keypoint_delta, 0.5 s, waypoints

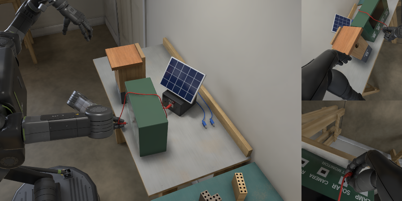R -135 1003 861, 100 9 0, -9 100 -2, 0, tips 15 41 123, 26 57 126, 6 46 122, -10 43 56, -22 42 51. L -342 720 1140, -8 99 6, -96 -9 25, 96, tips 15 12 123, 21 -106 124, 4 -106 125, -13 -107 122, -28 -104 102. Base. Camera 1049, 0 71 71, 100 0 0

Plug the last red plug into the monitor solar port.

R506521500496454498504454502t501512496i496489496m499497500r500500500l500500500 L500500500500500499500500500 B500500500
